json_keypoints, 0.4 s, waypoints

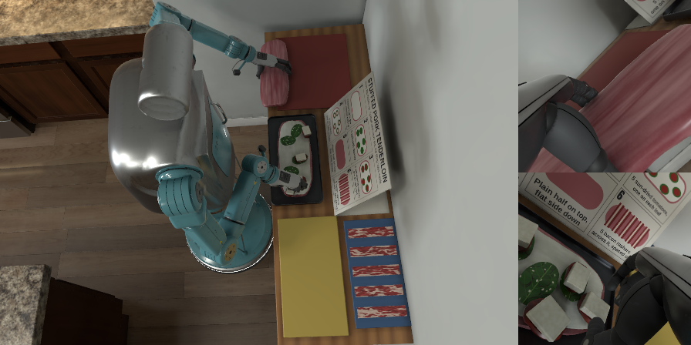R 322 -95 912, -1 0 -100, 95 -32 0, 26, tips 16 18 107, 17 76 108, 6 43 74. L 332 430 862, 27 -6 -96, -95 16 -28, 96, tips 16 21 118, 22 -111 121, 2 -106 122. Base. Camera 288 -636 2367, -4 39 -92, 99 -11 -9
{"right": {"points": [322.9, -95.0, 1032.3, 300.2, -87.9, 912.4, 344.2, -102.6, 912.2], "thumb": [16.4, 18.1, 107.0], "index": [16.6, 75.8, 107.8], "middle": [6.3, 43.4, 73.9]}, "left": {"points": [299.7, 436.8, 977.1, 277.3, 439.1, 845.8, 387.2, 420.6, 877.9], "thumb": [16.3, 20.8, 117.7], "index": [21.9, -111.2, 120.7], "middle": [2.2, -106.5, 121.7]}, "base": [0.0, 0.0, 0.000]}

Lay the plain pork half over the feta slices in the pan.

{"right": {"points": [322.9, -96.5, 1028.8, 300.6, -89.1, 908.8, 345.1, -103.7, 908.8], "thumb": [16.4, 18.3, 107.0], "index": [16.2, 75.7, 108.0], "middle": [6.3, 43.7, 73.6]}, "left": {"points": [299.7, 436.5, 978.9, 277.1, 439.0, 847.6, 387.1, 420.5, 879.6], "thumb": [14.0, 16.2, 119.2], "index": [22.1, -107.9, 122.0], "middle": [2.6, -93.7, 122.3]}, "base": [-0.1, -0.2, 0.000]}
